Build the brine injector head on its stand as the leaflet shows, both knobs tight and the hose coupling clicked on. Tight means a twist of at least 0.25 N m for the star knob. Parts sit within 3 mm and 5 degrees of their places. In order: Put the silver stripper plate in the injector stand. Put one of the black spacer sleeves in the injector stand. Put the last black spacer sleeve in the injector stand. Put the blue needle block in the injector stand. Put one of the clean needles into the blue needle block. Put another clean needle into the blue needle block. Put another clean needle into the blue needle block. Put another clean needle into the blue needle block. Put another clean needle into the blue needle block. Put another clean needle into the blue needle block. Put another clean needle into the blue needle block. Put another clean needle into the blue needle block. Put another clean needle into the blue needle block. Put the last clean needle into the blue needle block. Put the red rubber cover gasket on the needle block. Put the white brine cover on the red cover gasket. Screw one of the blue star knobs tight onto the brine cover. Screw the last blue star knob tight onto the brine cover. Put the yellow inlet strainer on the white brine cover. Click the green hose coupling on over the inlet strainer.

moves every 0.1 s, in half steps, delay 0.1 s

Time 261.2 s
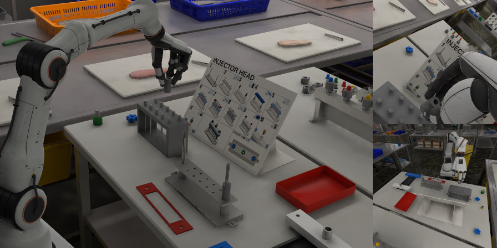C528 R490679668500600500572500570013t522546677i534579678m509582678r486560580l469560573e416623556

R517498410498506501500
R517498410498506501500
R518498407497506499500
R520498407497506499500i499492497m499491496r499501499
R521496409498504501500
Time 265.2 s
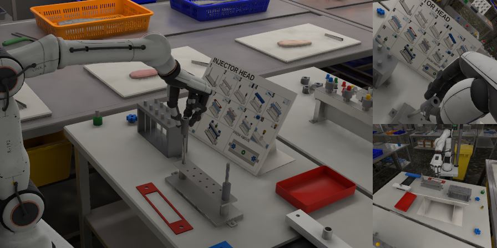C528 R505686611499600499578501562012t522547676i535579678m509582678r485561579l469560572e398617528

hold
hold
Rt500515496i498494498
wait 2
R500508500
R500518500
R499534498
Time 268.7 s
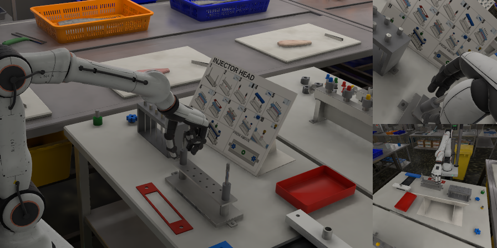C528 R505713611499600499578501562044t522533676i533599678m509599678r485558591l470556581e402617531

Rr500500502l500500502
Rl501500502
hold
R499490498l501499501
R499476498
R501450497
R501420497
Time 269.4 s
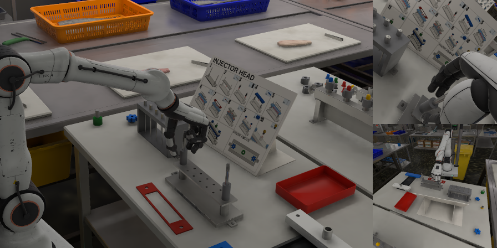C528 R505711611499600499579501562044t522534676i533599678m509599678r486558594l470555584e401617530

R501402497
R499402496
R501416487t500499500i500502500m500502500
R507434467
R517462442500502500500t500495500i500505500m500505500
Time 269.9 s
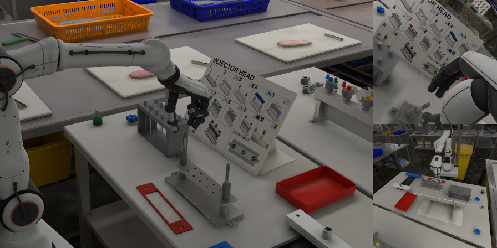C528 R505687609500600499579501562045t522533676i533599678m509599678r486557594l470555584e397617528

R526484422500504500500
R527498408t500494500i500505500m500505500
R526504405498504501500t500495500i500504500m500505500
R525504403498506501500t500495500i500504500m500505500
R528504404t500494501i500505500m500506500
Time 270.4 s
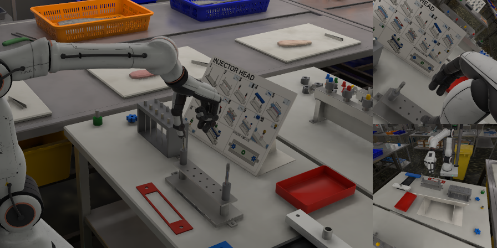C528 R511683589500600500580500560058t521527676i533606678m509606678r486557594l470555584e392618526

R528504404498504501500
R527506402498504501500t500494500i500506500m500506500
R527506402497504499500t500497500i500504500m500503500
R528506406497504499500t500493500i500507500m500506500
R530510410498504501500t500497500i500503500m500503500
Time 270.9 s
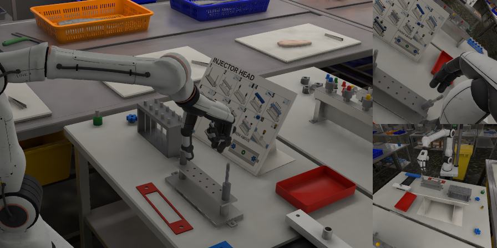C528 R519684562500600500582500557074t521519677i533614678m509614678r486557594l470555584e392618528

R530516410498504501500t500495500i500505500m500505500
R531524411
R532530411
R532532415m500501500
R533532417
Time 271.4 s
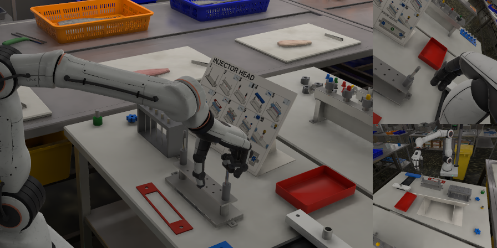C528 R528690537500600500583500555085t521513677i533620678m509620678r486557594l470555584e401617529

R530532416
R528530417
R528532415
R529534414
R530542420
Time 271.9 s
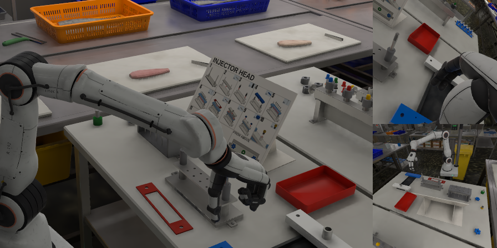C528 R536698514500600500583500555086t521513677i533620678m509620678r486558594l470555584e415619524

R529552431
R523554448
R513546467
R507528485
R501512497
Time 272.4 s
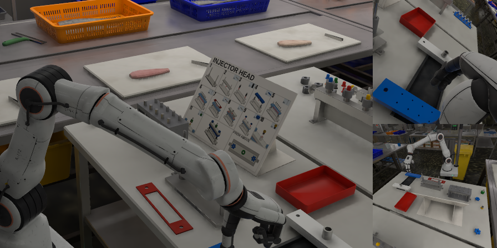C528 R543712497499600500583501555086t521513677i533620678m509620678r486557594l470555584e428623516

hold
hold
R498496501
R500502500
R501510502
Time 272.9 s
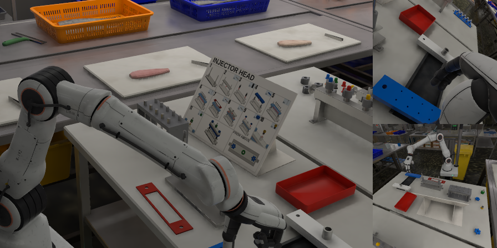C528 R544713496500600499584500555086t521513677i533620678m509620678r486557594l470555584e428623516

R501522504t500502500i500499500m500499500
R503532501498500501500t500506500i500497500m500497500r500500498l500501498
R504542500t500501500i501500500m500499500r500499500l500501500
R504544500t500506500i500497500m500497500r500500499l500500499
R503542501t500501500r500500501l500500501
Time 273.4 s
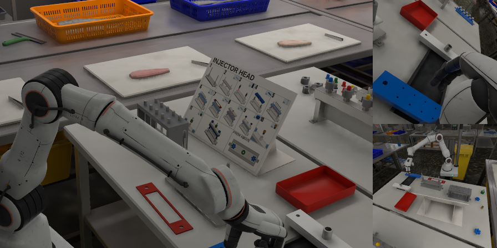C528 R545721496499600499584501555080t521517677i534618678m509618678r486557593l470556583e431624515

R500544500t500504500
R498540501t500499500m500499500
R498530501i500499500m500499500
R499514503
hold
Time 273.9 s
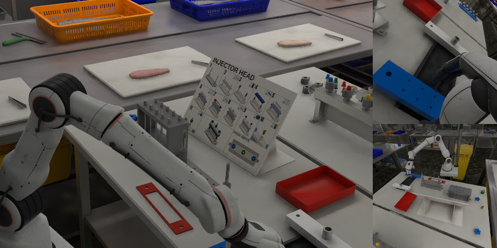C528 R545732496499600499584501555077t521518677i534616678m509616678r486557593l470556584e435626513

hold
R498498501
hold
hold
hold
R497498503
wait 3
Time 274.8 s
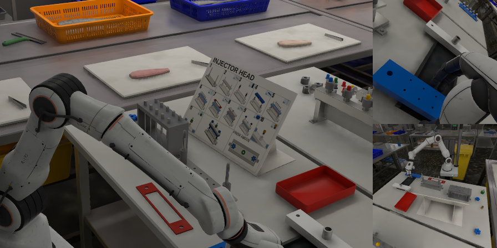C528 R545733496500600498584501555077t521518677i534615678m509616678r486557593l470556584e435626513

Rt500505500i500495500m500495500
hold
Ri500495500m500495500
Rt500504500i500495500m500495500
Rt500504500i500495500m500495500
Rt500504500i500495500m500495500
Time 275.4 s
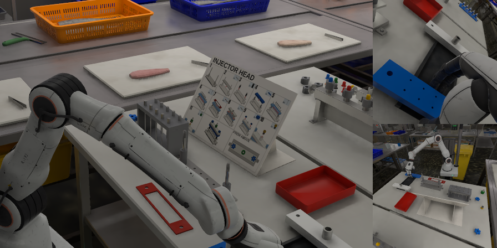C528 R545733496500600498584501555065t521523677i533609678m509609678r486557593l470556584e435626513

Rt500504500i500494500m500495500
Rt500504500i500494500m500495500
Rt500504500i500494500m500495500
Rt500500499i500499500m500499500
Rt501511498i499495499m500496499r500500499l501500499
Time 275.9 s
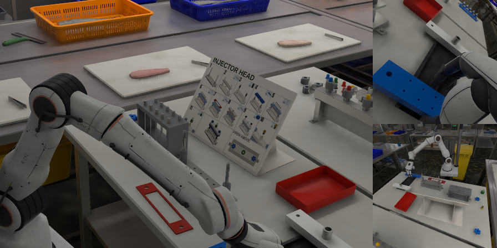C528 R545733496500600498584501555054t521527677i534602679m509602678r486557593l470556584e435626513

Rt501522496i499490498m500491497r500500496l501500496
Rt502530493i499485496m500487495
Rr500500496l501501496
Rt502529493i498484496m499486496r500500496l501501496
Rr500501496
Rr500501496l500501497
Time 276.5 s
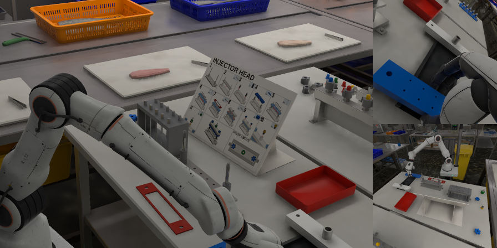C528 R545733496499600498584501555050t522530676i534601678m509601677r486557588l470557579e435626513

Rr500501496l500501497
hold
R498496501r500501496l500501497
R498494501
R498490501
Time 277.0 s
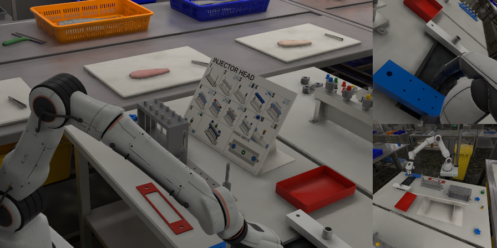C528 R545733496499600498584501555050t521530676i533601678m509601678r486558583l470558574e435626513

R498484501r499502498l500501499
R498482501
R498482501
R498482501
R498486501
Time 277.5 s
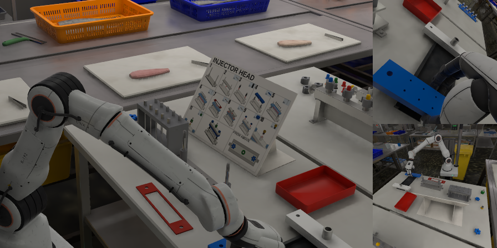C528 R545730496500600498584501555050t521530676i533601678m509601678r485560580l469560572e434626514

hold
hold
R498484505
R497470510
R497450514497500499500
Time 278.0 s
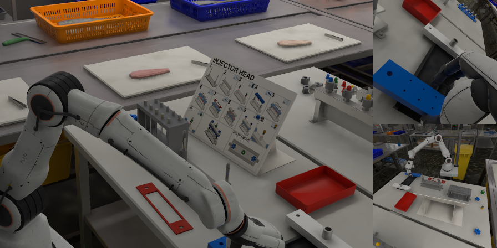C528 R545728497499600499584501555050t521530676i533601678m509601678r485560580l469560572e433625514

R496438519
R494436524
R492440529
R489446534
R488450543
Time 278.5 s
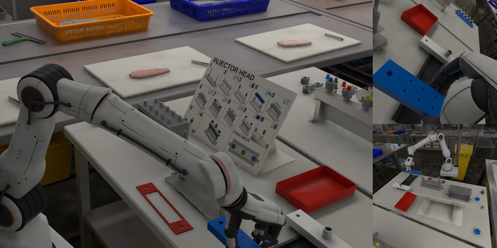C528 R544714502500600497584501555050t521530676i533601678m509601678r485560580l469560572e427622518

R487456550
R485460555
R486460559
R486460554
R485460555
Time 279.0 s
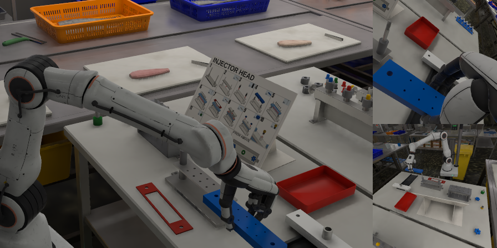C528 R541703515500600497584501555050t521530676i533601678m509601678r485560580l469560572e419620523

R483462556
R483462556
R483462556
R483464556
R483466558
